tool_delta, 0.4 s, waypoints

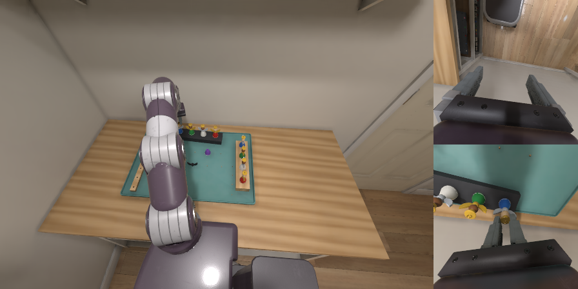R -209 676 677, -6 98 20, -96 0 -28, 20. L -468 521 -132, 0 100 0, -7 0 -100, 94. Base. Head -86 52. Camera 1596, 0 79 61, 100 0 0

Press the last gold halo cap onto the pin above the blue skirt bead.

R500500501500500500515 L500500500 B500500500 E501500
